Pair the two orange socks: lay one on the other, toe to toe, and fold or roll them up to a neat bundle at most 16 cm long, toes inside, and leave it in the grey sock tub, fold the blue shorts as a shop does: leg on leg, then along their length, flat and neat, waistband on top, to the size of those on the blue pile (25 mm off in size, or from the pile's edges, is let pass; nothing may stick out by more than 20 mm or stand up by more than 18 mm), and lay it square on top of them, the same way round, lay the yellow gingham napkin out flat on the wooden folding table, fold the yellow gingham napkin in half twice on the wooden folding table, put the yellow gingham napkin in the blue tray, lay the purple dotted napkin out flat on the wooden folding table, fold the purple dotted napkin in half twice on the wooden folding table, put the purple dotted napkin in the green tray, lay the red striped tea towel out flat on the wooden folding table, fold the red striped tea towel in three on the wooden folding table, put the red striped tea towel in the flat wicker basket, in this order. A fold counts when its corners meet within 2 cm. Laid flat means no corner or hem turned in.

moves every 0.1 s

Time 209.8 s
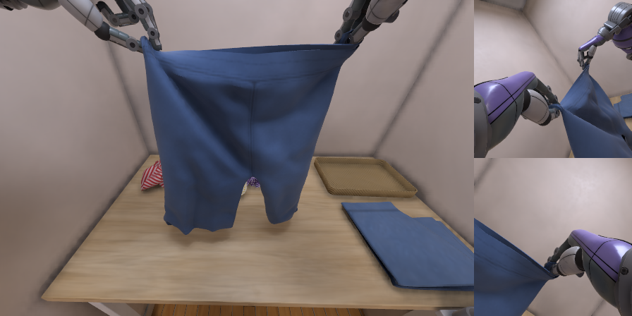C535 R543502329494579561492438578000t512543625i524552626m501552626r490543556e605529277 L465502329553579531432562460000t517456622i524443625m506446625r490457556e402546281 E500536

B495500500
B485500500
B473499500
B462499500
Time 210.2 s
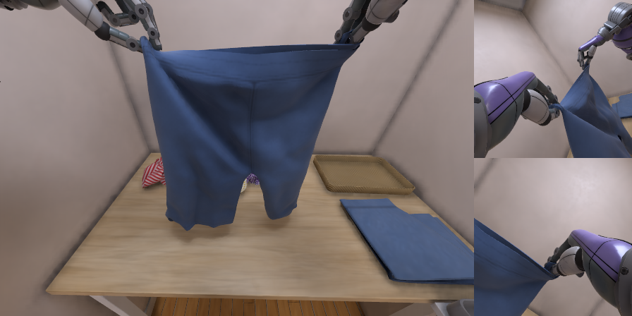C535 R543502329494579561492439579000t512543625i524552626m501552626r490543556e605528276 L465503329553579531432561460000t517456622i524443625m506446625r490457556e403545279 E500536

B452499500
B444499500
B438499500
B435499500
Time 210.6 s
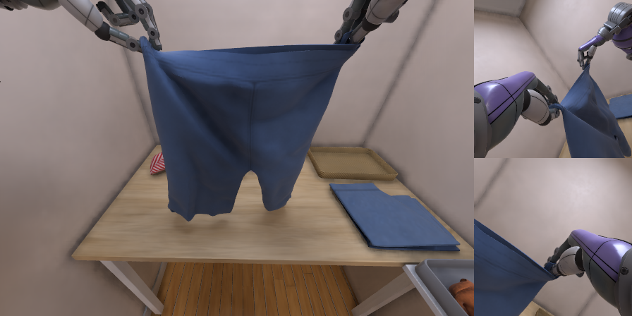C535 R543502329494579561492438578000t512543625i524552626m501552626r490543556e605528277 L465503329553579531432562460000t517456622i524443625m506446625r490457556e403545280 E500536

B435499499
B437499499
B441499500
B448499500
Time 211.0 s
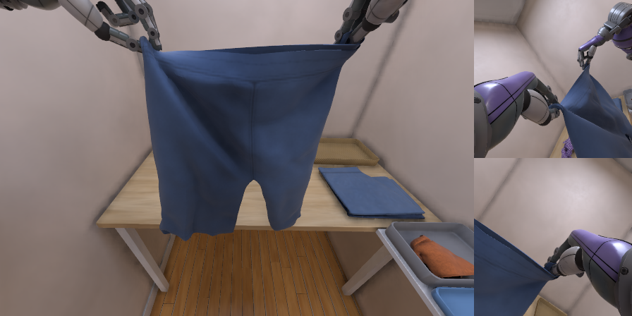C535 R543502329494579561492438578000t512543625i524552626m501552626r490543556e605529278 L465502329553579531432562460000t517456622i524443625m506446625r490457556e402546281 E500536

B456500500
B467500500
L499501504 B478500500
B490499500
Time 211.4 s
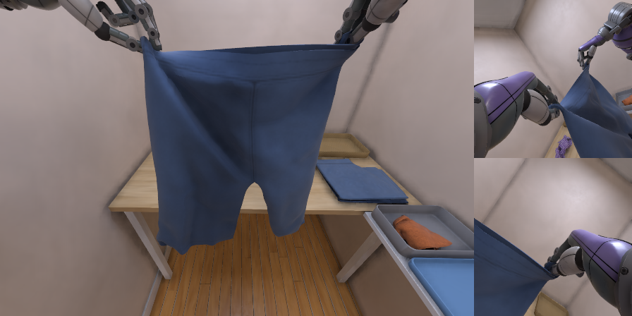C535 R543501329494579562492438578000t512543625i524552626m501552626r490543556e605529278 L465502329553579531432562460000t517456622i524443625m506446625r490457556e403546281 E500536

hold
hold
hold
hold
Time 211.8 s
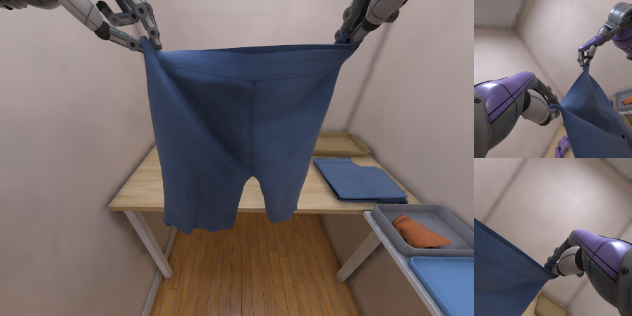C535 R543502329494579561492438578000t512543625i524552626m501552626r490543556e605528277 L465502329553579531432561460000t517456622i524443625m506446625r490457556e402545280 E500536

hold
hold
hold
hold
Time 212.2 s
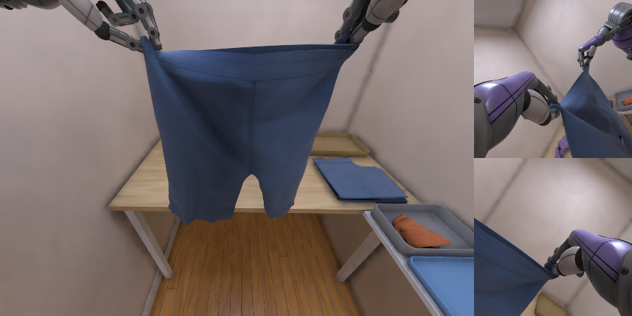C535 R543502329494579561492438578000t512543625i524552626m501552626r490543556e605529277 L465502329553579531432562460000t517456622i524443625m506446625r490457556e402545281 E500536

hold
R500500500 L500500500
R500500500 L500500500
hold
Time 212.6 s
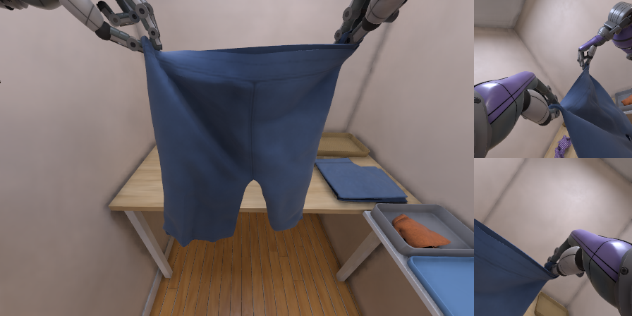C535 R543502329494579561492438578000t512543625i524552626m501552626r490543556e605528277 L465502329553579531432562460000t517456622i524443625m506446625r490457556e403545281 E500536

hold
hold
hold
hold
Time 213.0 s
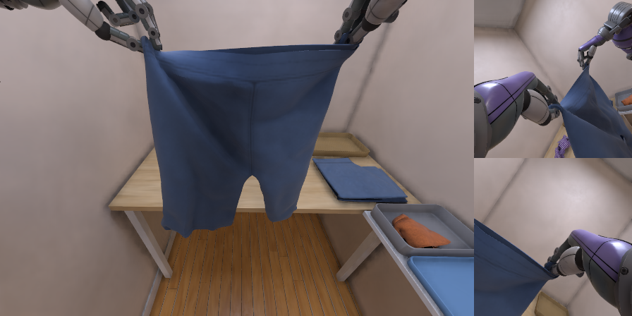C535 R543502329494579561492438578000t512543625i524552626m501552626r490543556e605528277 L465502329553579531432562460000t517456622i524443625m505446625r490457556e403545281 E500536

hold
hold
hold
hold
